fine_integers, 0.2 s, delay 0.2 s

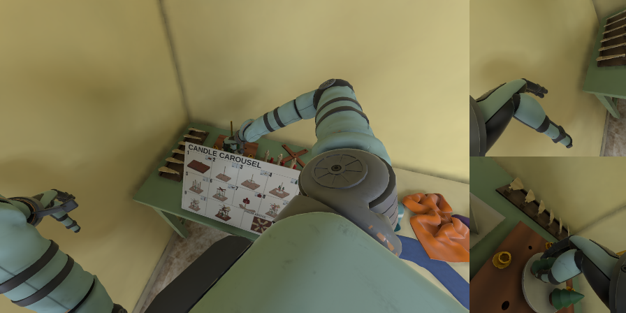R 465 -385 80, -1 -1 -100, 96 28 -1, 17, tips 13 24 105, 20 54 105, 5 54 105. L 440 154 264, 0 0 -100, -100 0 0, 81, tips 13 10 103, 18 -89 104, 3 -90 105. Base. Head -41 49. Camera 71 -53 668, 47 -43 -77, -66 -75 3
46539,-38543,7983,18812,25124,-191,1742,1251,2431,10476,1977,5428,10535,498,5438,10474,44033,15421,26418,22216,-22202,-54,8060,1276,1033,10332,1781,-8903,10426,345,-8951,10525,0,0,0,-7190,8501

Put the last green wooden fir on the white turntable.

46556,-38558,7947,18818,25110,-215,2009,1269,2252,10491,1989,5614,10563,498,5595,10496,44059,15424,26408,22215,-22202,-35,8060,1276,1033,10332,1781,-8903,10426,345,-8951,10525,5,-1,1,-7183,8502
